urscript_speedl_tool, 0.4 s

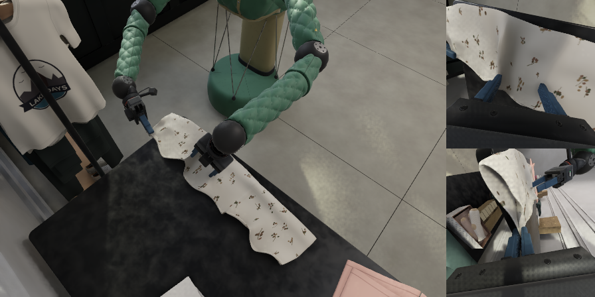R -246 845 625, 54 22 -81, 12 -98 -18, 5. L -51 813 474, -36 92 15, 69 37 -63, 76. Camera 1680, 1 84 55, 100 -2 0

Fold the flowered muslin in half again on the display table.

speedl(in_tool([-0.007, -0.005, -0.030, 0.00, 0.00, 0.00]), a=5) # right
rq_move(255) # right
speedl(in_tool([0.003, -0.002, 0.018, -0.42, -0.01, 0.06]), a=5) # left
rq_move(77) # left
